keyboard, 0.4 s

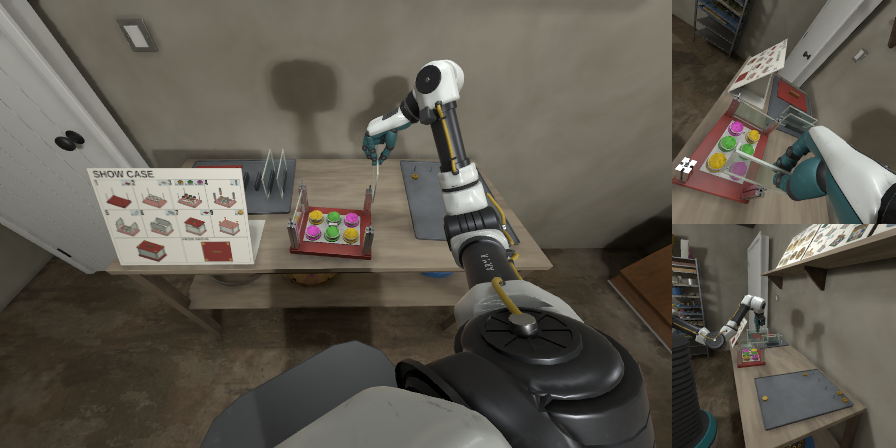R 116 352 541, 0 100 1, -96 -1 27, 0, tips 15 38 125, 23 50 126, 6 54 124, -10 41 58, -22 41 53. Base. Camera 637, 1 76 65, 100 -1 0

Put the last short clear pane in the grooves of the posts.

> a6 f16 s37 q7
